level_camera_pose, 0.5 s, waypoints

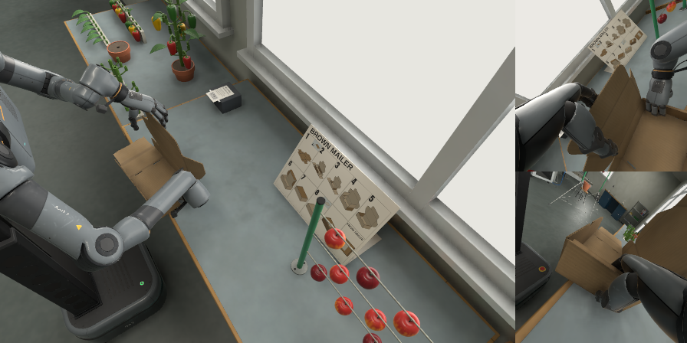R -273 1068 657, -6 99 8, -63 -10 77, 3, tips 17 44 121, 25 63 124, 6 64 123, -14 66 120. L -357 799 798, 0 100 0, -98 0 -20, 75, tips 17 -1 124, 28 -92 125, 6 -93 124, -17 -93 121. Base. Camera 1895, 1 80 60, 100 -2 0
R432767414494599508437490577003t500500500i500500500m500500500r500500500 L411700449500600500402500480075t500500500i500500500m500500500r500500500 B500500500

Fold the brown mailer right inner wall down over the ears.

R430767411495599510445489583000t504524488i498481493m500488494r500496499 L412700448500600500400500490075r500499500
